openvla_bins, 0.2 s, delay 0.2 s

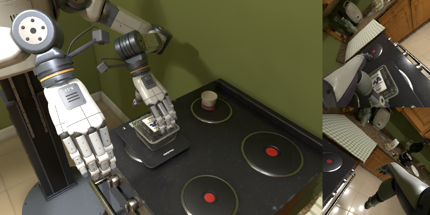R -127 76 534, 0 77 63, 60 51 -61, 96, tips 15 -12 123, 21 106 124, 4 106 125, -13 107 122, -28 104 102. L -38 33 851, 0 78 63, -60 -50 62, 96, tips 15 28 113, 21 -122 114, 4 -122 115, -13 -123 111, -28 -118 92. Camera 695, 0 -77 -63

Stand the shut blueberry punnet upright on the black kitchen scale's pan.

128 128 128 128 128 128 255 128 128 128 128 128 128 128 128 128 128 128 128 128 128 128 129 114 115 128 128 128 255 128 128 128 128 128 128 128 128 128 128 128 128 128 128 128
